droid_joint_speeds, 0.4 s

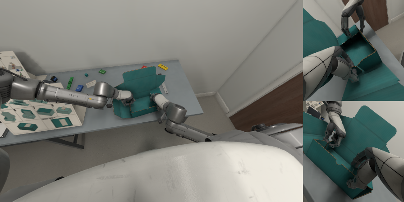R joints -2 33 -49 128 -21 -57 49, 464 -122 70, 34 10 -94, 89 29 35, 51, tips 13 16 134, 25 84 135, 6 83 135, -12 79 131. L joints 76 46 -115 109 37 -13 35, 523 51 41, 0 0 -100, -18 98 0, 0, tips 19 -43 121, 20 -58 122, 7 -48 68, -11 -46 60. Torso joints 818. Base. Head -13 58. Camera 120 -16 682, 52 -12 -85, -23 -97 0

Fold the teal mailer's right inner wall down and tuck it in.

[0.44, 0.49, -0.13, 0.08, 1.02, -0.02, -0.31, 0.50, 0.000, -0.004, 0.000, 0.000, 0.004, 0.000, 0.000, 0.003, 0.000, 0.001, 0.005, 0.000, 0.01, -0.01, -0.01, -0.01, 0.01, 0.01, 0.00, 1.00, 0.000, 0.000, 0.002, 0.000, 0.000, 0.000, 0.000, 0.000, 0.000, 0.000, 0.000, 0.000, -0.001, 0.000, 0.000, 0.000, 0.00, 0.00]
